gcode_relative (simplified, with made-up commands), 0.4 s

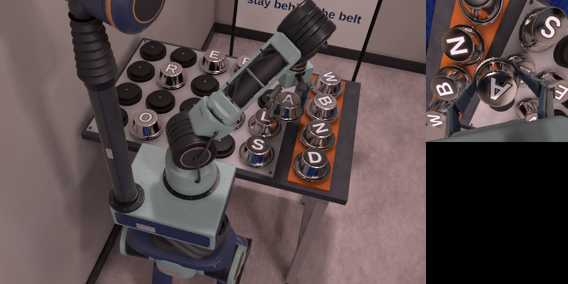R 447 -196 83, 0 -1 -100, -63 77 -1, 115. Base. Camera -604 -212 1127, 62 15 -77, 27 -96 3

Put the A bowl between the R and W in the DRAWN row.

G91 G1 X34.3 Y112.1 Z0.2 A-0.1 B-0.4 C-0.6 S107.6
